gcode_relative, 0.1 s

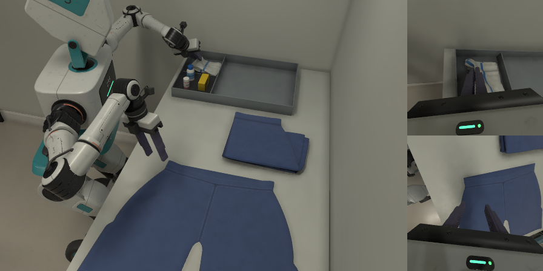R 354 -272 142, 25 -6 -97, 82 -52 25, 59. L 455 472 54, 38 56 -74, 92 -21 32, 4. Base. Camera 540 -1089 1009, -3 72 -69, 100 4 1

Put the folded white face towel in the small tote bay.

T2 G91 G1 X-1.4 Y0.3 Z-1.5 A-0.1 B0.2 C0.0 S0.0
